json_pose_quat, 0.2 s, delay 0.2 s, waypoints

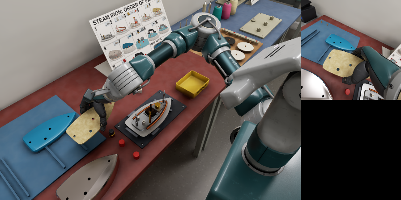R 521 30 128, 0 30 -95, 99 -14 -4, 72, tips 14 1 124, 21 94 125, 4 82 125, -12 84 122, -28 86 109. Base. Camera 113 308 707, 38 -57 -72, -83 -56 0
{"arm": {"position": [0.521, 0.030, 0.128], "rotation": [0.115, -0.749, -0.644, -0.099], "gripper": 0.072, "thumb": [0.014, 0.001, 0.124], "index": [0.021, 0.094, 0.125], "middle": [0.004, 0.082, 0.125], "ring": [-0.012, 0.084, 0.122], "little": [-0.028, 0.086, 0.109]}, "base": [0.000, 0.000, 0.000]}

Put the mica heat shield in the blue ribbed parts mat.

{"arm": {"position": [0.546, 0.083, 0.128], "rotation": [0.117, -0.750, -0.644, -0.094], "gripper": 0.057, "thumb": [0.016, 0.011, 0.125], "index": [0.021, 0.085, 0.126]}}
